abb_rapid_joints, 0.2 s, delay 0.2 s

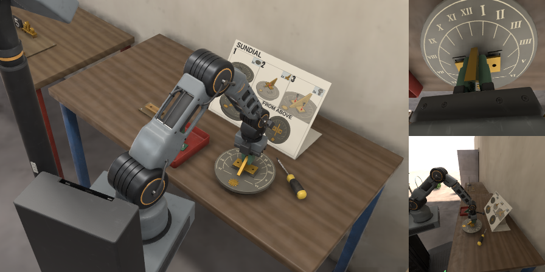R joints 22 43 103 0 34 -12, 486 -170 916, 0 0 -100, -18 -98 0, 10. Torso joints 595. Base. Camera -570 -413 1982, 69 27 -67, 39 -92 3
MoveAbsJ [21.8,43.1,103.0,0.5,33.7,-12.1], vmax, fine, tool0;
g_MoveTo 9.9;
Set_torso [595.2];
Set_base [0.0,0.0,0.0];

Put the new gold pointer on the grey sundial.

MoveAbsJ [21.7,44.0,102.8,0.4,33.0,-12.0], vmax, fine, tool0;
g_MoveTo 5.9;
